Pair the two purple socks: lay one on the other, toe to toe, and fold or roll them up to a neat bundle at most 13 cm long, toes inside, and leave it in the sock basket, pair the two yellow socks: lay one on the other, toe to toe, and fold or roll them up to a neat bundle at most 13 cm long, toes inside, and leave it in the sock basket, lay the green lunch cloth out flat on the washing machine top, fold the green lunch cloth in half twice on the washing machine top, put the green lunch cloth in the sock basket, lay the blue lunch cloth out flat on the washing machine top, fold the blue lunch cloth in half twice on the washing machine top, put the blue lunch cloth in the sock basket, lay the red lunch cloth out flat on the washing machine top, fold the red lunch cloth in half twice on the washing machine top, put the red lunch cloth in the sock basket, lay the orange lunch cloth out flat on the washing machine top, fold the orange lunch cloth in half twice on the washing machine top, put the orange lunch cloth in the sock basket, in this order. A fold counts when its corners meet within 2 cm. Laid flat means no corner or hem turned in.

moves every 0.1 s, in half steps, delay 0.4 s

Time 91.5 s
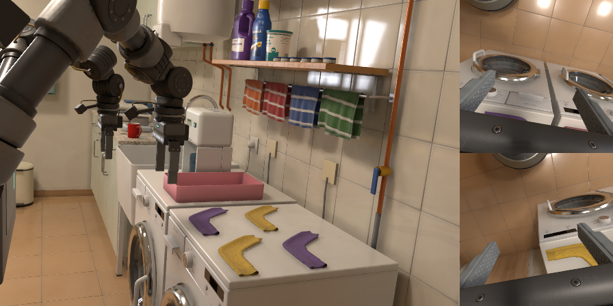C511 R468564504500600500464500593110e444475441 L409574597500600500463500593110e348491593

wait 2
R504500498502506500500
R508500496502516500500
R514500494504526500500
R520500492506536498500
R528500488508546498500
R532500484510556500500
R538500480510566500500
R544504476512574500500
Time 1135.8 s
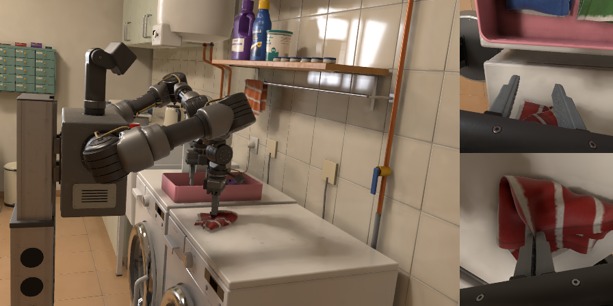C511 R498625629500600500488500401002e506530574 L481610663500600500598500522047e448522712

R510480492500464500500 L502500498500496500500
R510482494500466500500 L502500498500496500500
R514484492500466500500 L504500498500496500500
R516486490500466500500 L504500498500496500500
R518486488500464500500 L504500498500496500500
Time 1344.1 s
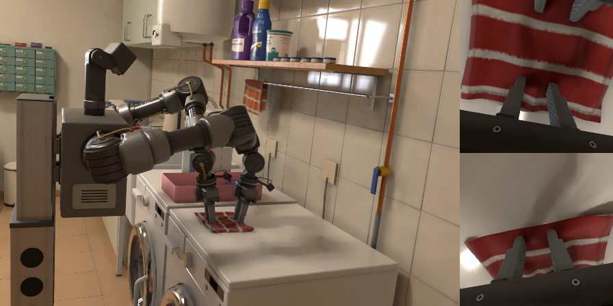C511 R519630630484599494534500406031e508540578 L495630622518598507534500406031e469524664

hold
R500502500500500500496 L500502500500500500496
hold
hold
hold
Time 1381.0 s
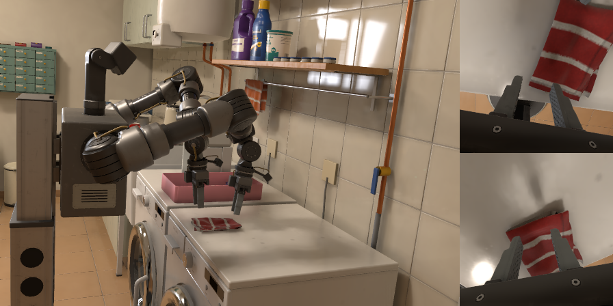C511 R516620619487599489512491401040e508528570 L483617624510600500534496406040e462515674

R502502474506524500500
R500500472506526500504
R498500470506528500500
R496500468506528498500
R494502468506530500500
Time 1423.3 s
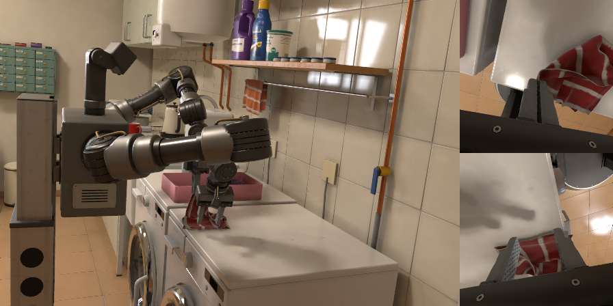C511 R493620590487592536404497473048e515539508 L479611640500600500549499413002e456515692

hold
hold
R496502504496500500494
R492502508492500498486
R486506514488498494500
R484508518484496492492
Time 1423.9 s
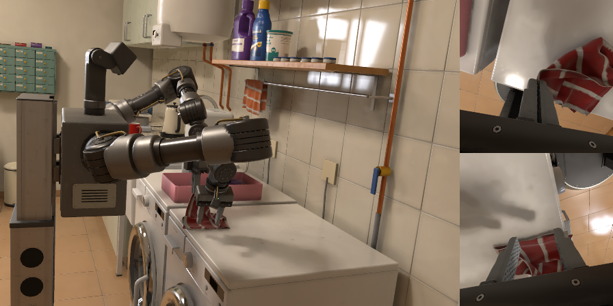C511 R493620591487592536404497473048e515539508 L479611640500600500550500414002e456515692

R480512522480496492500
R478512524480496492493
R478514522480496492500e495470602
R480514520482496492492e491474594
R484514516486498494500e493486574
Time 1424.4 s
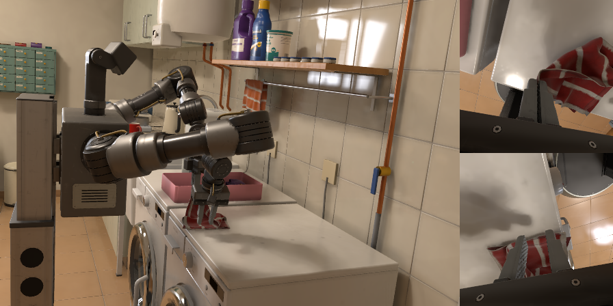C511 R490622594491596525404498471027e517535523 L479611640500600500550500413002e456515692

R488514510490498496500e496500552
R496516504
R500518500498500498500
R500518500
R498518500
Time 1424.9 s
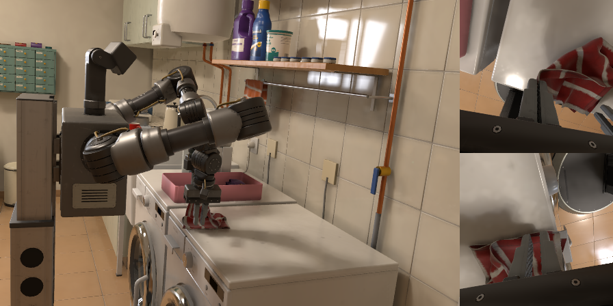C511 R485626599496599511405499469012e516530543 L478611640500600500550500413002e456515692

R500516500
R500512500
hold
hold
hold
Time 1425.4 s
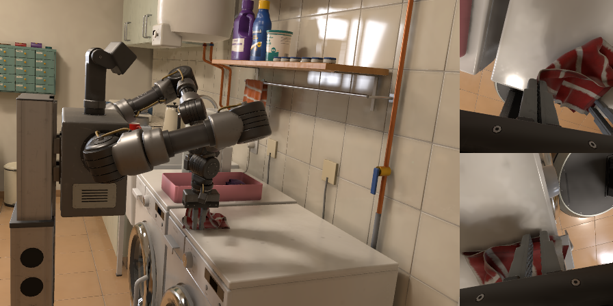C511 R485630599496599510405500469012e516534546 L479611640500600500550500413002e456515692

L500500504500496500500
L500498506500490500500e494494502
L500496512500480500500
L500494518500474500500
L498492522500468500500
L498492526500462500500
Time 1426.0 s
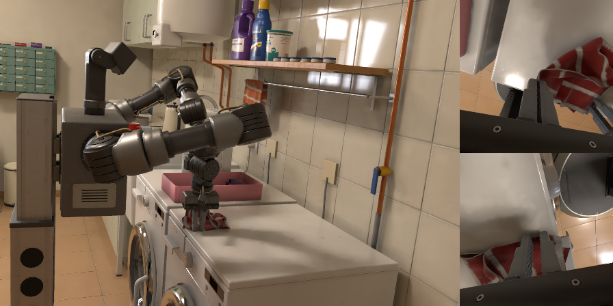C511 R485631599497599510405500469012e517534546 L479611640500600500552500414002e456515692

L500490526502458500500
R502502500 L500490528502458500500
L502490526500462500500
R504502500 L500492526500464500500
R506502500 L502492524500464500500e484492518
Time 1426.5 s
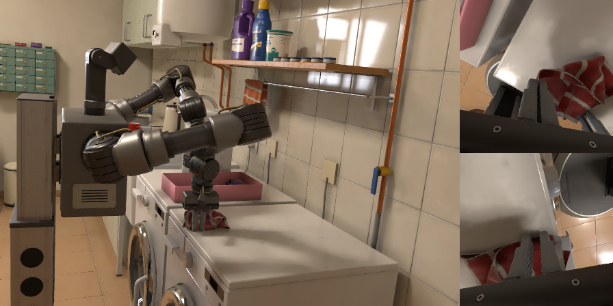C511 R485631599497599510405500469012e517534546 L478610645500600500570500428002e454514696

R508502500 L502492524500466500500
R508502498 L502490524500466500500
R508502498 L502490526500464502500
R508502498 L502490528500462502500
R508502500 L502492530500462500500
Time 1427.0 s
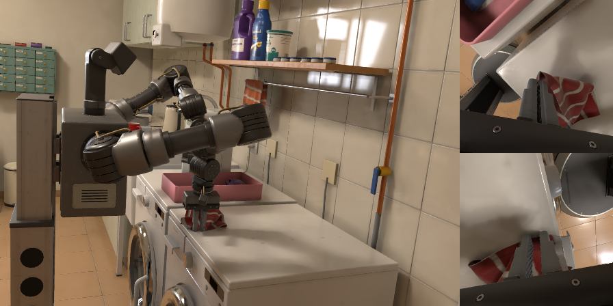C511 R486631599496599510405500469012e517535545 L479607652500600500591500459002e449514702

R508500500 L502492528502464500500
R508502500 L502490526502466500500
R508502498 L502490524500468500500
R506502498 L502492522500470500500
R506502500 L502494520500476500500
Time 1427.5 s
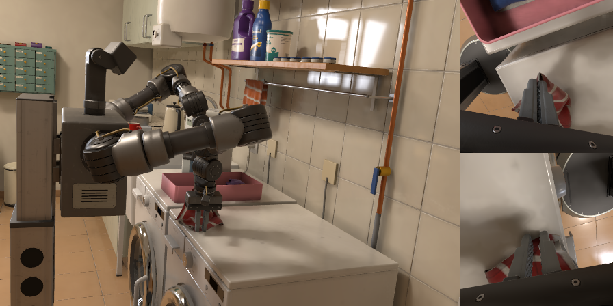C511 R488631599496599510405500469012e517535544 L479605659500600500599500489002e446514708

R506502500 L502496516500480500500
L500496512500484500500
L500498508500490500500
hold
L500500500500498500500
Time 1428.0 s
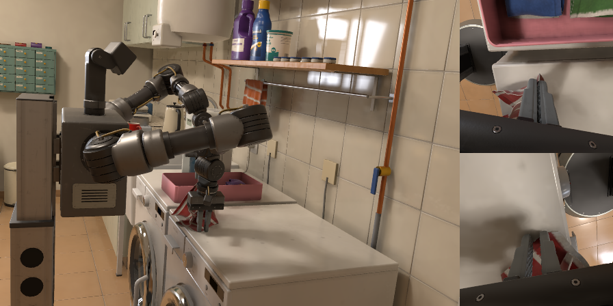C511 R489631599496599510405500469012e517535543 L480603664500600500599500515002e443514711

hold
hold
hold
hold
hold
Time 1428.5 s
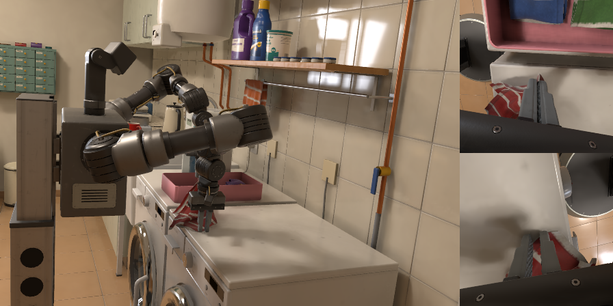C511 R490631599496599510405500469012e517535543 L480603666500600500598500521002e442514712

hold
R502498500 L502500500
R502494500
R500488500 L504498502
R498482500 L504498502
R498480500 L504498502e498492494
R500478500500500500505 L504498502e500494494
R498476502 L508498502
R494474506500504500509 L510498502
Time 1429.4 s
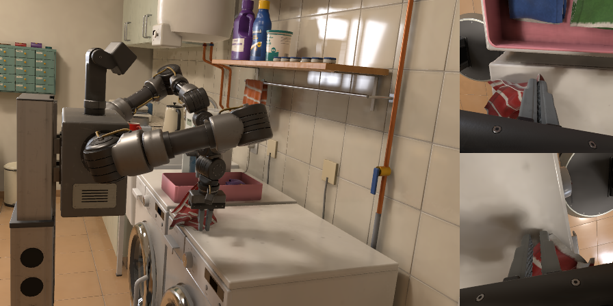C511 R490629599496599510405500469012e517534542 L480602666500600500598500521002e442514712

R488472512500508502500 L514496504
R486468518500510502505 L518494504
R482466522498512502500 L524494502
R480466526498516502505 L526494502
R478470528500516502500 L528494504
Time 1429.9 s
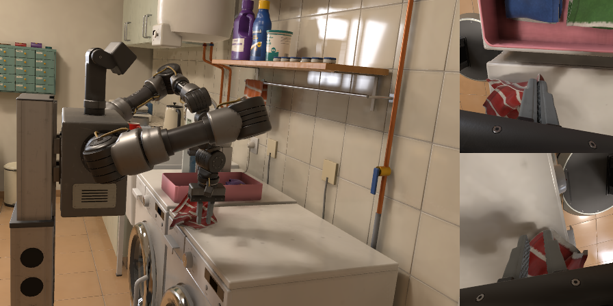C511 R489623600496599510404499472021e515529542 L482602667500600500598500521002e443514711

R478472530500516502504e482472528 L530494504
R480478530500516502500 L532494504
R484486530500516502500 L532492504
R486494530500514502500 L532492502
R488498532500514500500 L530494502
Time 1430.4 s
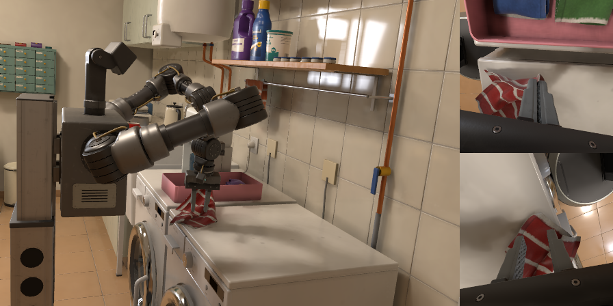C511 R484615606496599510402498483035e512524547 L488600667500600500598500521002e444514709

R486500536500514500500 L528494502
R484500538500516502503 L524494502
R484500540500516502500 L522494502
R486500540500516502500 L518496502
R486500540500514502500 L512496502
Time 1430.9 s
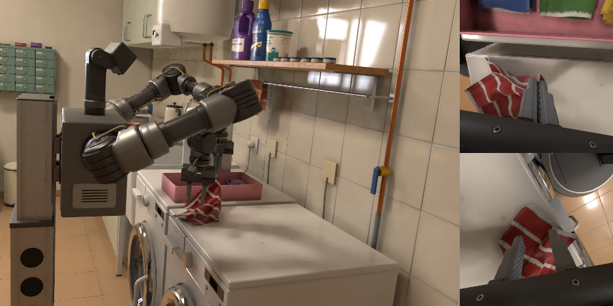C511 R480613615497599510400497497035e509520557 L497599668500600500598500521002e448514704

R486500536500514502500 L508498500
R488500530500512502500
R490500526500510500500
R492500520500508500500
R494498514500506500503
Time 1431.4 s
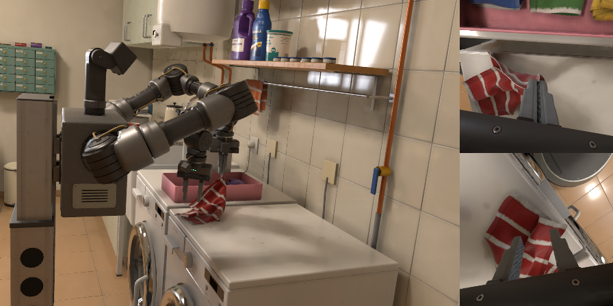C511 R476613625496599510401495511038e506522566 L501598668500600500598500521002e450514702

hold
hold
hold
hold
hold
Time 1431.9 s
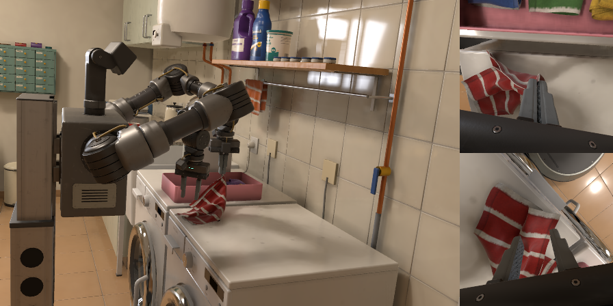C511 R475613629496599510402495517041e504522571 L501598668500600500598500521002e450514701

R498500504 L500500502500500502500
R498502508500502500500 L500502502500500504500
R498502516502504502500e496500508 L502504500498500506500
R498502522504504502500 L502504500496500508500
R498502528504506502500 L502506502494500512500
R496504530504506502500 L502508502494500514500
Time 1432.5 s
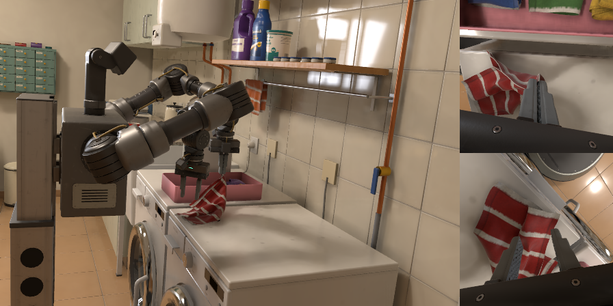C511 R475613630496599510402495517041e504522571 L501598669499600500598501521002e450514701

R496504532504506502500 L502510502496500516500
R496504534504506502500 L502510502496500518500e520506470
R498506536504506502500 L502510500494500518500e520504466
R498508540504504502500 L504508500494500516500e520504466
R500512546504504502500 L504508502494500516500
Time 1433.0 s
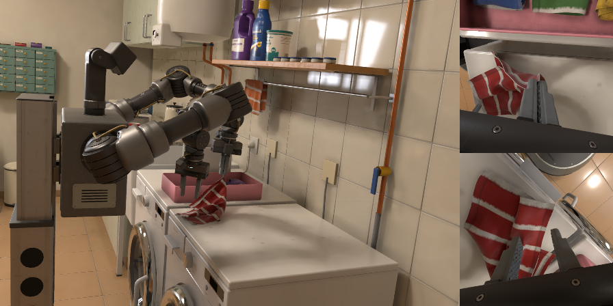C511 R474613636495599513403492521041e503524575 L502599669490599496597511520002e454516698

R502514550504506502500 L502506502494500516500
R504516552504506502500 L502506502496500514500
R504516552504504502500 L502506502496500510500
R502514548504504502500 L502504500498500508500
R502512542 L500502500498500504500
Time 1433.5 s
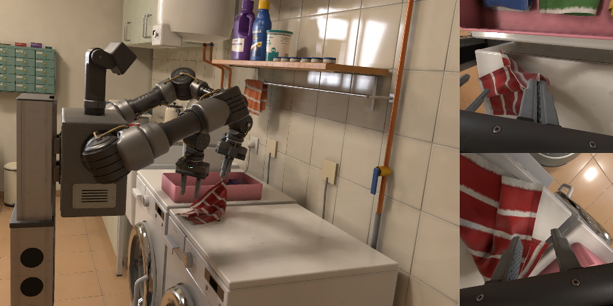C511 R474615646494598516404490525041e501528582 L503601669475596491594526520002e460518689

R500510532502502500500
R500506520502502500500e490502514
R500504510
L500498500500500502500
hold
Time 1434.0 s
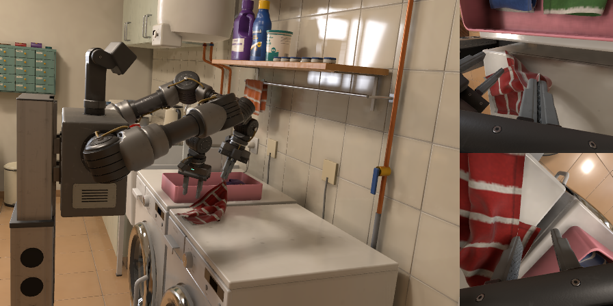C511 R475619658493598519405487529041e498533590 L503603669468594488592533519002e462520685

hold
R500498500
hold
hold
L498500500
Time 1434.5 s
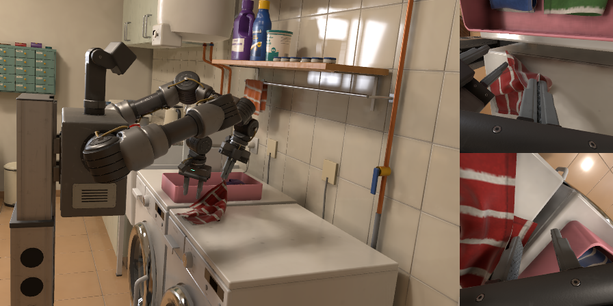C511 R475620660493598520405487529041e497532590 L503602670468594488592534519002e463520684

hold
hold
L500500500
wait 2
R500506500498500496500
R500512500496500492496
R498518500492500488500
R498524500490500486493
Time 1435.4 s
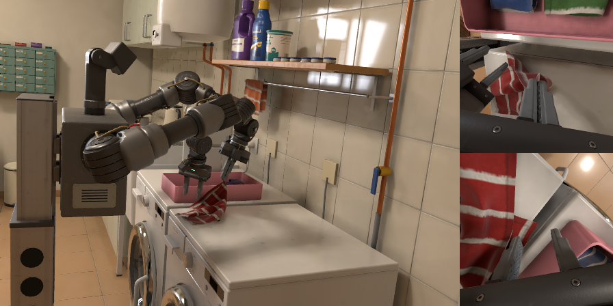C511 R475620660493598520405487529041e497532590 L503602670468594488592534519002e462520684

R498526500490500486500
R500524498492502488500
R500520498
R500516498
R500514500
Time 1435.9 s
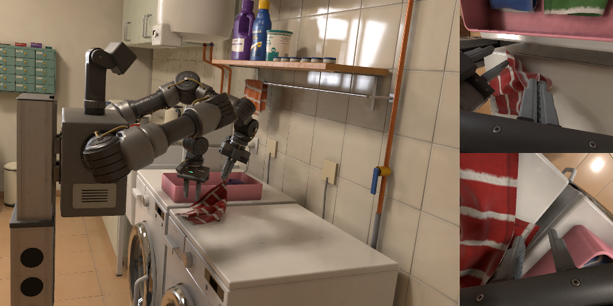C511 R475624660501599514405497530034e492533597 L503603670468594488592534519002e463520684

R500514500
R498512500
R498510500
R500508500
R500506500
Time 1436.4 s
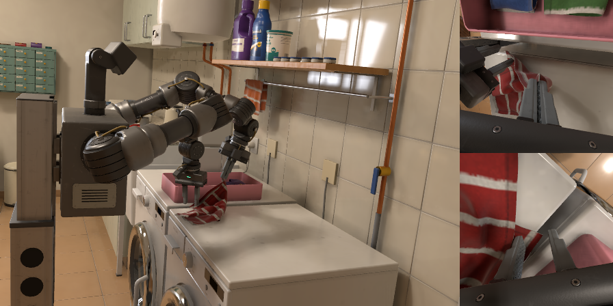C511 R475628660505599511405501531034e490535599 L503603670468594488592534519002e463520684

hold
R500502500500500500496
hold
R502502498500500500493
R504502498
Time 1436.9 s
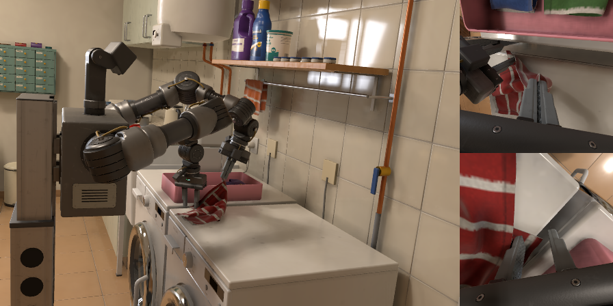C511 R474631660505599511405502531034e490537600 L503602670468594488592534519002e463520684

R508502498500500500494
R508502498
R508502496500500500496
hold
R504502498
